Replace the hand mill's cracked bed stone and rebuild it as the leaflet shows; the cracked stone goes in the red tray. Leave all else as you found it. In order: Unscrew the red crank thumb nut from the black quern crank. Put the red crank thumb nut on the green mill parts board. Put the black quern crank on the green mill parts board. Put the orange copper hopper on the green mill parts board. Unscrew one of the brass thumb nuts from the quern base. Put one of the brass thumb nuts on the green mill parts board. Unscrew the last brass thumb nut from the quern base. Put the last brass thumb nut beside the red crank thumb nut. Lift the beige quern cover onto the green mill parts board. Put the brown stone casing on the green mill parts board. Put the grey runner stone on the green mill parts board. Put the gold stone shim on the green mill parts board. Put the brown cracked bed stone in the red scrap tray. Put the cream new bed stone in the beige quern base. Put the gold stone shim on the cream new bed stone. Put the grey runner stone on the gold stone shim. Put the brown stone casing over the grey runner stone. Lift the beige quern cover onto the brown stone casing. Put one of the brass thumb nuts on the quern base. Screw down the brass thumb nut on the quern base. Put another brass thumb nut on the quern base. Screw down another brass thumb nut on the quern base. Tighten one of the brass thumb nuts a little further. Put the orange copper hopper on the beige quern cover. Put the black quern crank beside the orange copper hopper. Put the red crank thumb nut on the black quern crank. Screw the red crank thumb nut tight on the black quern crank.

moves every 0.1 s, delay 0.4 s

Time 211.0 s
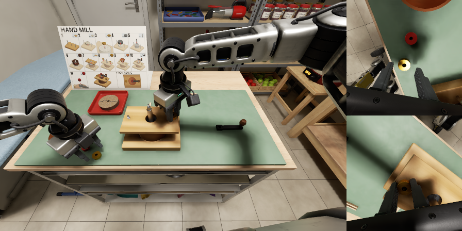C549 R500594329500600500418500443025e569526315 L433610304500600500550500587044e377547259 E492549

R500500501500559500500
R500500501500559500500e498496500
R501500501500560500500
R501500501500560500500
R501500500500560500500
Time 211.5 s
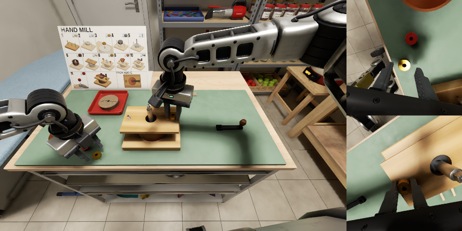C549 R500594329500600500413500549025e569525315 L433610304500600500550500587044e377547259 E492549

R501500500500560500500e500493499
R501500500500560500500
R501500500500560500500
R501500500500560500500
R501500500500559500500
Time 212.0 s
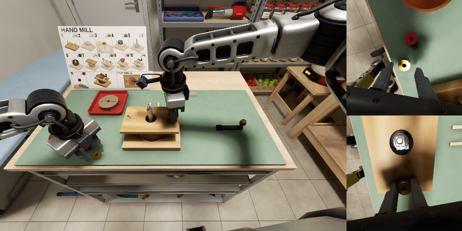C549 R500594329500600500506500600025e569523315 L433610304500600500550500587044e377547259 E492549

R501500500500559500500
R501500499500560500500e498492499
R500500499500560500500
R500500499500560500500
R500500499500560500500
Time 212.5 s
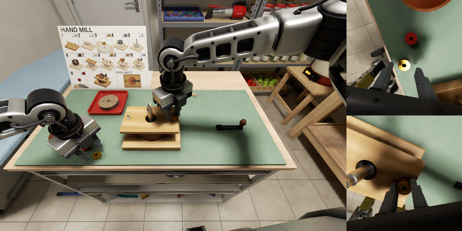C549 R500594329500600500592500538025e568521315 L433610304500600500550500587044e377547259 E492549

R500500499500559500500
R500500499500559500500
R500500499500560500500
R500500500500556500500e497492499
R500500500500535500500
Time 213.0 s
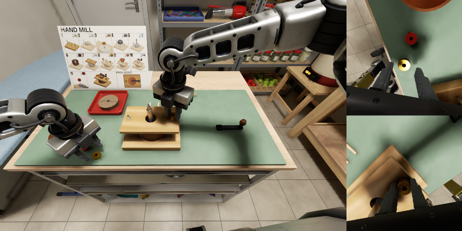C549 R500594329500600500575500434025e567518314 L433610304500600500550500587044e377547259 E492549

hold
R499500500500502500500
hold
hold
R499500500500476500515
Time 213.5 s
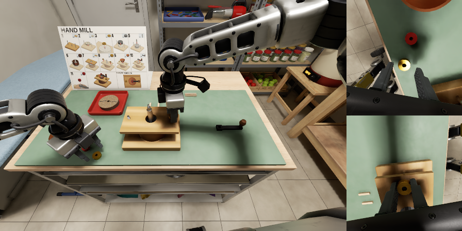C549 R500595329500600500509500400025e566516314 L432610304500600500550500587044e377547259 E492549

R500500500500453500511
R500500500500444500500
R500500500500444500500
R500500500500444500500
R500500500500444500500
R500500500500444500500e501502500
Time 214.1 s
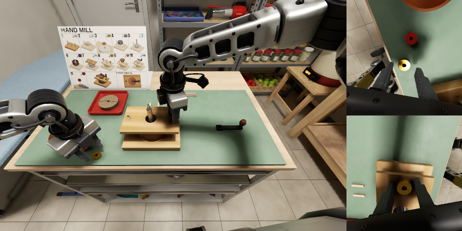C549 R500595329500600500550500414036e567518314 L433610304500600500550500587044e377547259 E492549

R500500500500444500500
R500500500500443500500
R500500500500444500500
R500500500500444500500
R500500500500444500500
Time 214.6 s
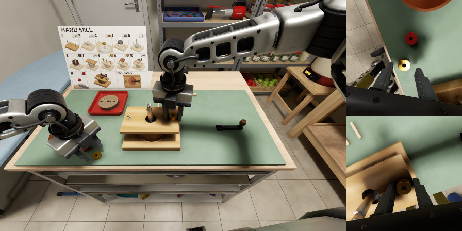C549 R500594329500600500600500501036e568520315 L433610304500600500550500587044e377547259 E492549

R500500500500444500500e501501500
R500500500500451500484
R500500500500490500500
R500501500500533500500
R500501500500553500500
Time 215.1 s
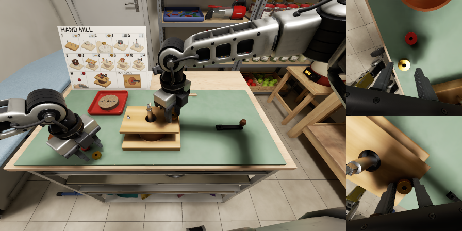C549 R500594329500600500549500587036e568522315 L433610304500600500550500587044e377547259 E492549

R500501500500556501500e500494499
R500501500500556500490
R500501500500556500500
R500501500500557500500
R500501500500557500500
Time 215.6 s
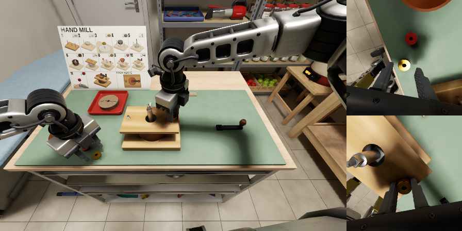C549 R500594329500600500569500572027e568521315 L432610304500600500550500587044e377547259 E492549

R500501500500556500500
R500501500500556500500
R500501500500556500500e498493499
R500501500500556500500
R500501500500556500500
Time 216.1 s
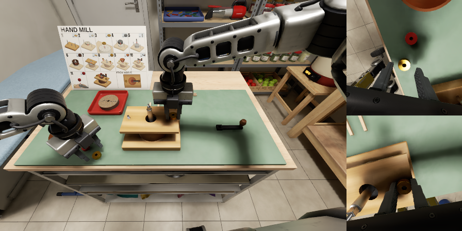C549 R500594329500600500597500476027e568519315 L433610304500600500550500587044e377547259 E492549

R500501500500553500500
R500501500500533500500
R500500500500512500500
hold
hold
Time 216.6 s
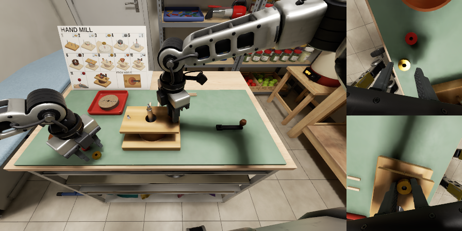C549 R500594329500600500528500404027e566516314 L433610304500600500550500587044e377547259 E492549

R500500500500500500517 L500508500
L500515499
L500518499
L500516500
L501510500
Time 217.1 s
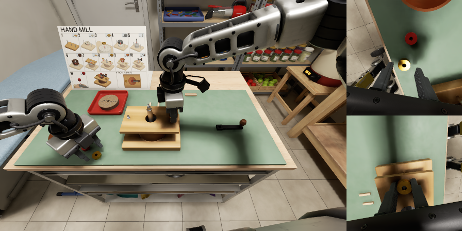C549 R500594329500600500508500400027e566516314 L432610304500600500550500587044e377547259 E492549

hold
hold
L500499500500500500476
hold
hold
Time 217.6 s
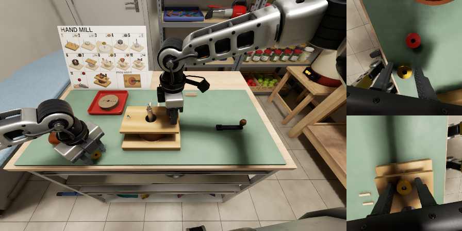C549 R500594329500600500508500400044e566516314 L433618304500600500550500587044e378550259 E492549

hold
hold
L500500500500500500492
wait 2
R500492500500499500500 L500491500e499493501
R501484500500497500500 L501482501500499500500
R503482500500489500500 L506472506500496500500
R506486500500479500500 L513466511500493500500
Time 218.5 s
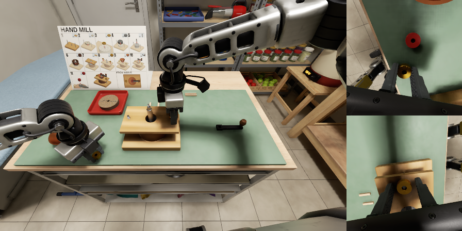C549 R500594329500600500508500400044e566516314 L433618304500600500550500587025e378550259 E492549

R509490500500466500500 L520464517500489500500
R512492500500456500500 L524465522499486500500
R513495500500450500500e514501497 L527468525499484500500
R513497501500448500500e513501497 L529471527500483500500
R513498500500447500500 L531475528501482500500
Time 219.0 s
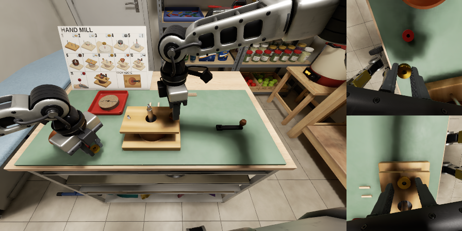C549 R501587329500600500531500405044e570514313 L436605307500600501543499590025e380545265 E492549

R513498500500447500500 L531479528500482500500
R514499500500447500500 L528487526500484500500
R513499500500447500500 L523496521501487500500
R513500500500447500500 L514505513501492500500
R513500500500447500500e511504496 L506510506500496500500
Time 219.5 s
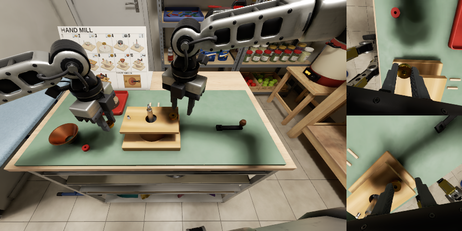C549 R508585329500600500595500470044e578516311 L452589321500600500513500599025e394542283 E492549

R513500500500447500500e512502495 L502508502
R513501500500447500500e512503495
R513501500500447500500e512504495
R513501500500447500500
R513501500501447500500
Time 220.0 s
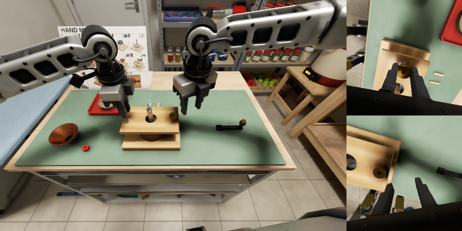C549 R515585329500600500583500555044e584518309 L460589329500600500496500600025e401542289 E492549

R514502500501448500500 L500500500
R513502500500450500500
R511502500500454499500e509501495
R508501500500464499500
R506501500500476500500
